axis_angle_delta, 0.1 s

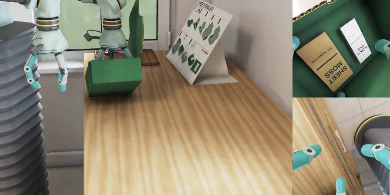R 444 -239 950, 0 0 -100, -87 50 0, 74, tips 0 -45 147, 39 23 146, -39 22 147. L 516 51 898, 1 0 -100, -46 89 -1, 135, tips 0 68 146, 69 -41 148, -68 -40 148. Base. Camera 1042 -1345 1355, -27 90 -34, 96 28 0

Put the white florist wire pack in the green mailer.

right position: 0.0 0.0 0.0; rotation: -0.90 -0.43 -0.11 0.1; gripper: 7.4; thumb: 0.0 0.0 0.0; index: 0.0 0.0 0.0; middle: -0.1 0.0 0.0
left position: -1.4 3.4 0.3; rotation: 0.06 0.12 0.99 1.4; gripper: 14.2; thumb: 0.0 0.0 0.0; index: 1.9 -0.3 -0.9; middle: -2.0 -0.4 -0.9
base: 0.0 0.0 0.0
